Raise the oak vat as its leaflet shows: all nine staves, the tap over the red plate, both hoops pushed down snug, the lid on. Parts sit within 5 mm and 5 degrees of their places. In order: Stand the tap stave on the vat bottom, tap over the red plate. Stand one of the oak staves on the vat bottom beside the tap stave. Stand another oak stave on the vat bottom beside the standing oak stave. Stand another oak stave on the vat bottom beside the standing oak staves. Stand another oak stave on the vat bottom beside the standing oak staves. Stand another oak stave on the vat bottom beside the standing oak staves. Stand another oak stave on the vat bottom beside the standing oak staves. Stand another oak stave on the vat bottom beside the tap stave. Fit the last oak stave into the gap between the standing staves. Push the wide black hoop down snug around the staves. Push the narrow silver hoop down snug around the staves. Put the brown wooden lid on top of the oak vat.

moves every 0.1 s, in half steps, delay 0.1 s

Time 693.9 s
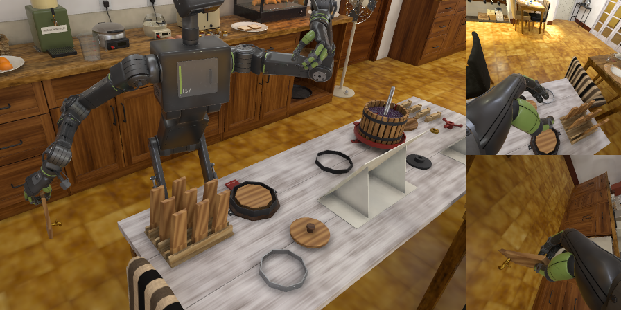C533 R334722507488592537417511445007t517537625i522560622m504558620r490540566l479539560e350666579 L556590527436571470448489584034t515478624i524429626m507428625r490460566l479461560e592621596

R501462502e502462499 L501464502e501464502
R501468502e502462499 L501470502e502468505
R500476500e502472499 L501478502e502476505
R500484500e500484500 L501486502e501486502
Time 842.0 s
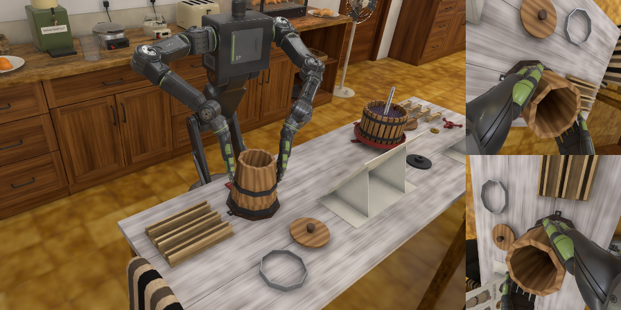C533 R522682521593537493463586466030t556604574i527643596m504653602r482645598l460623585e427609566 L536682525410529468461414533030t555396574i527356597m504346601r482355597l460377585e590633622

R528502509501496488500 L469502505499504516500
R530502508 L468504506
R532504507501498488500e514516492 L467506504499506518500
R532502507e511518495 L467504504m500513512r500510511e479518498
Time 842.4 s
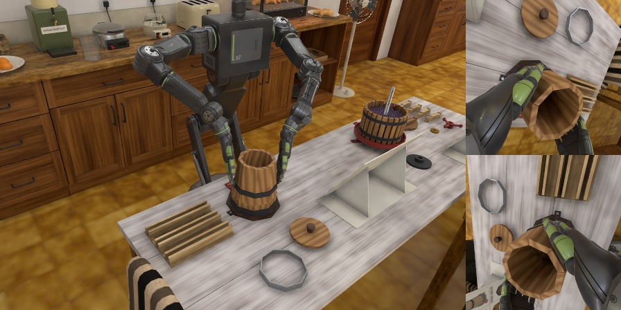C533 R522684520592538493462586466030t556604574i527643596m504654602r482645597l460623585e429609565 L536683524410529468461414533030t555396574i527356597m505346601r483355597l460377585e588634622

Lr499510511
R527498507m494491509
Lm498513513r498510510
R526496508r505486513 Lr498511511
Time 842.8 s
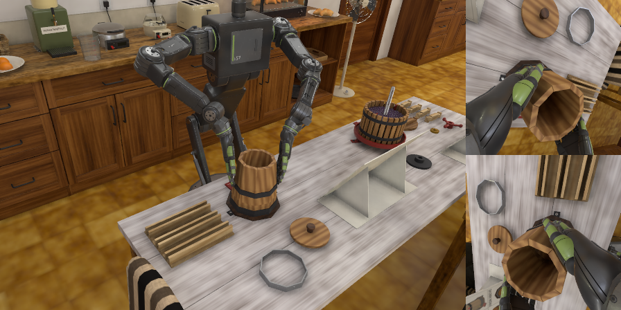C533 R523684520591540492460585466030t556604574i527643596m504654602r483645597l460623585e430610565 L536684524410529468461414532030t555396574i527356597m505346601r483354597l460377585e587634621

R516498506 L477500506
R502498504 L487500506r498510510
R490500502 L500500509
R480500500m495493506 L508498512r499509508
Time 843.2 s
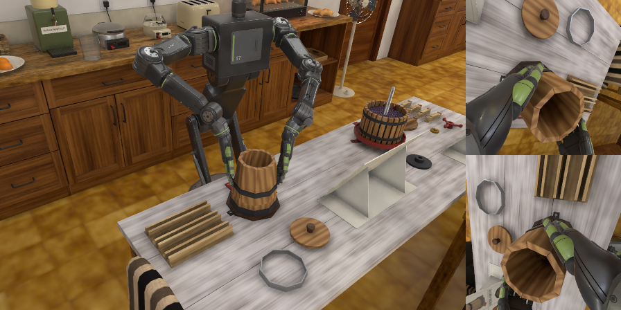C533 R521685520592539493461586466028t556604574i527643596m503650606r483641601l460623585e429610565 L538684524409528468462413532029t555396574i527356597m504349605r482358600l460377585e587634622

R478496499m497494505r505490508 L512496512m499509508r500508507
R478492501m498499500r504494504 L515494513m499505505
R485490505m504507494r501501500 L510492513m499503502r500503503
Rm503509492r499506495 Lm499500500r500501500
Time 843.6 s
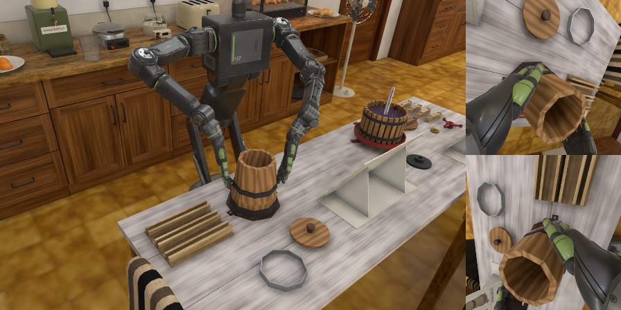C533 R516685519594534494466588466026t556604574i527643596m499645610r487631609l460623585e424612568 L541684525408524470467412534025t555396574i527356597m504356612r482365607l460377585e591636624

Rm505506494r496509492 Lm500499498r500499499
Rr496508492 Lr500497497
Rr497507493 Lm500495495r500493494
Lm501494494r500492492
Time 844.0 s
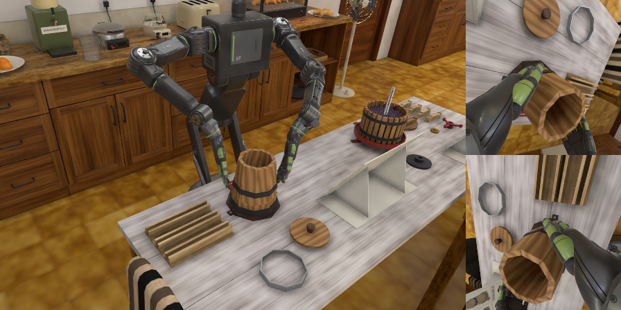C533 R516684519594533494467588466030t556604574i527643596m504653603r483642600l460623585e422612569 L541683526407522470468411534026t555396575i527356597m504355610r482363605l460377585e591637624

R502496504 L502496505m501494494
R505496506 L505496506m501496496r500497497
L505498506
hold
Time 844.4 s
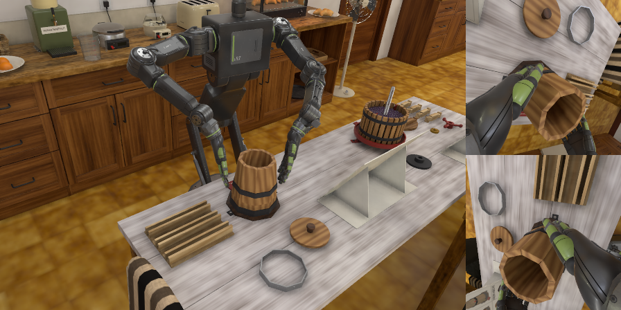C533 R516684519594533494467588466030t556604574i527643596m504653602r483645597l460623585e423612569 L542683526407522470468411534029t555396574i527356597m505348603r482355598l460377585e592637624

hold
L500496504
R501494502 L500494504
R502480504 L502482504
R502458504 L502466504
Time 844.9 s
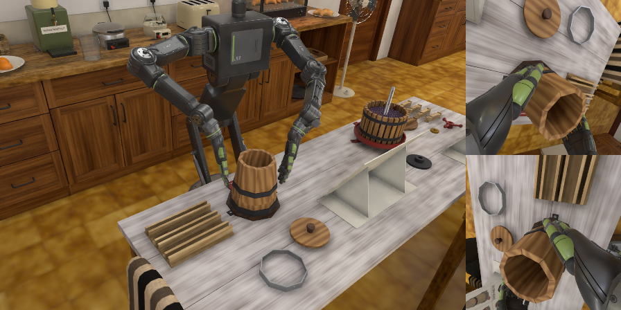C533 R516683519594533494467588466030t556604574i527643596m504653602r483645597l460623585e423612569 L542683526407522470469411534030t555396574i527356597m505347602r482355598l460377585e592637625

R503432503 L502440504
R503414503 L502418504
R503398503 L502402504e520444495
R504392505 L500396504
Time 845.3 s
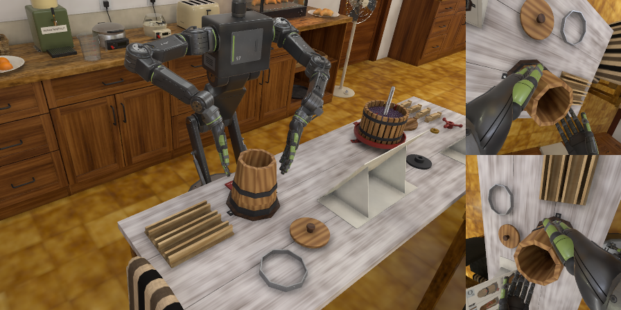C533 R516669519594533494467588466030t556604574i527643596m504653602r483645597l460623585e419609571 L542669526407522470468411534030t555396574i527356597m505347602r482355598l460377585e596631625

R507392506500498500500e494472507 L502394504
R514398507500494500500e504470500 L505398502500498500500
R546424503497486499500 L532422507501488497500
R580454503497478499500 L564450515504476494500
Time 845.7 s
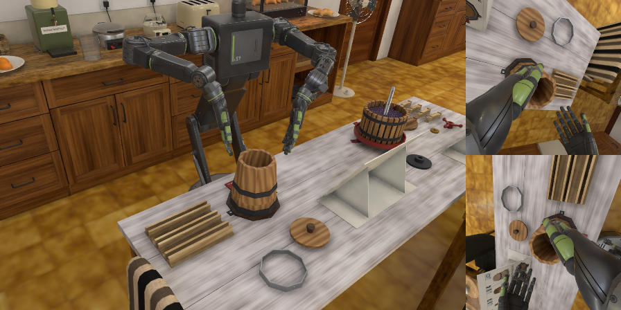C533 R519647520594533496468588465030t556604574i527643596m504653602r483645597l460623585e418603573 L543648526408522468467411533030t555396575i527356597m505347602r482355598l460377585e600619624

R603476504497474499500 L585474518505468491500
R609484503497474499500e547496474 L591484522505466491500e550462537
R606490502497474497500e592492460 L592490524505466491500e545464536
R605494498497474499500e602496462 L592490524505468491500e539468537
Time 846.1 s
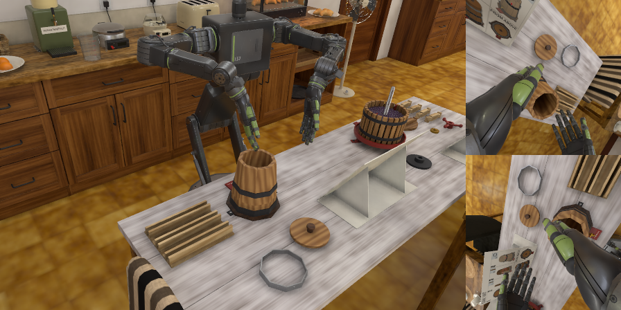C533 R540642521594532514476588458030t556604574i527643596m504653602r483645597l460623585e432600564 L562643529419529449455413520030t555396575i527356597m505347602r482355598l460377585e611610631

R605492498497476499500e604506468 L592492524507468490500
R602494502499478498500e604508477 L592492524505468491500
R592496504497482497500e595512483 L582498522506472493500
R578498508497486499500e582514491 L567500518504478494500
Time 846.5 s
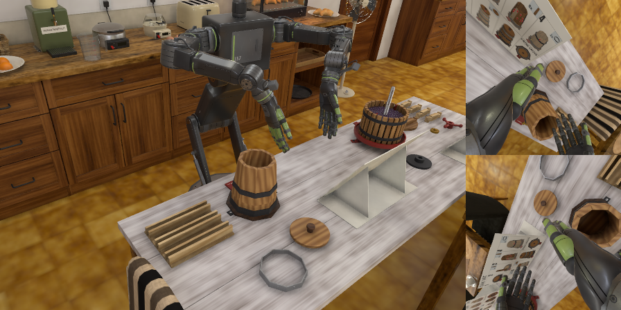C533 R562641520590532530485587454030t556604574i527643596m504653602r483645597l460623585e454599558 L582643533436536432447416505030t555396575i527356597m505347602r482355598l460377585e619603640

R556498507499490498500e564510495 L548498513502486495500
R537502503499494498500 L532504512503490497500
R518498501 L516498506
R505500502498498501500
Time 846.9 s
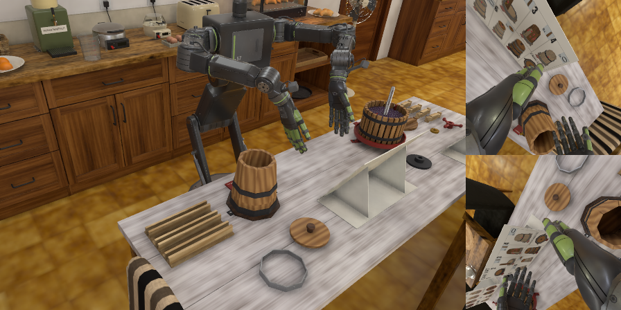C533 R574642521588531536489587452030t556604574i527643596m504653602r483645597l460623585e467601557 L592643535444540427444417498030t555396575i527356597m505347602r482355598l460377585e622601644

hold
R497498503500500500500
hold
hold
